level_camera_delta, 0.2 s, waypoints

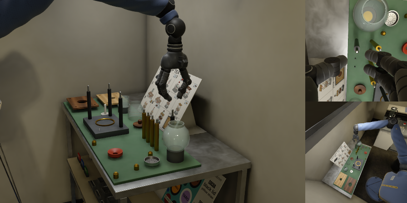R 86 399 1332, 0 100 0, -92 0 -40, 31, tips 0 -28 176, 15 26 178, -15 26 178. Base. Camera 643, 0 31 95, 100 -1 0

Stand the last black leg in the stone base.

R504541497500499500499t500499500i500501500m500500500
